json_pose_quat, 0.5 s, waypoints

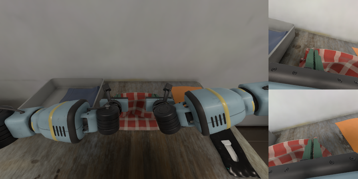R 597 -103 902, 91 0 -41, 0 -100 0, 5. L 594 82 903, 91 0 -41, 0 -100 0, 2. Base. Head 0 40. Camera 216 0 1268, 76 0 -64, 0 -100 0
{"right": {"position": [0.597, -0.103, 0.902], "rotation": [0.001, -0.838, 0.000, -0.545], "gripper": 0.005}, "left": {"position": [0.594, 0.082, 0.903], "rotation": [0.001, -0.839, -0.002, -0.545], "gripper": 0.002}, "base": [0.000, 0.000, 0.000], "head": [0.000, 0.701]}

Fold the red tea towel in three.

{"right": {"position": [0.597, -0.104, 0.902], "gripper": 0.006}, "left": {"gripper": 0.000}, "head": [0.002, 0.701]}
